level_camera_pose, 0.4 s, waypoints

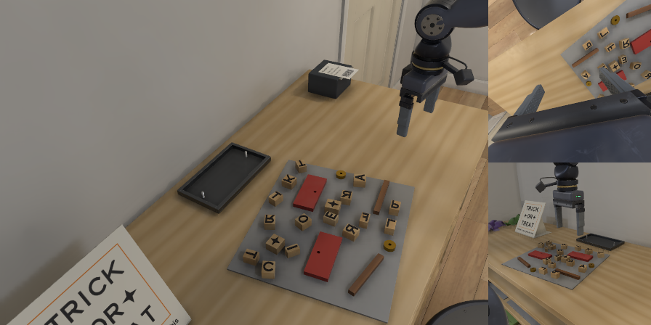R 341 531 771, 0 100 0, -71 0 -71, 110. Camera 1553, -5 63 77, 100 7 0
R585633443500600500429500429110

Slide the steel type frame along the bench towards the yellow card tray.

R582633444500600500429500429096
